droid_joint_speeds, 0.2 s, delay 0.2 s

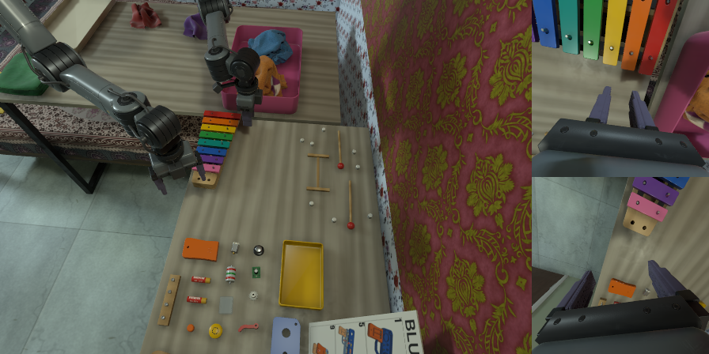R joints 28 -15 -26 66 0 -97 29, 533 32 945, 0 0 -100, 0 100 0, 94. L joints -11 13 -13 109 65 -102 9, 332 298 880, 0 0 -100, -84 54 0, 34. Torso joints 568. Base. Camera 1015 59 1618, -50 22 -84, 41 91 0

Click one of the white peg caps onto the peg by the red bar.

[0.00, 0.00, 0.00, 0.00, 0.00, 0.00, 0.00, 0.00, 0.37, -0.16, 0.54, -0.47, -0.19, 0.07, -0.43, 0.73, 0.000, 0.000, 0.000, 0.00]
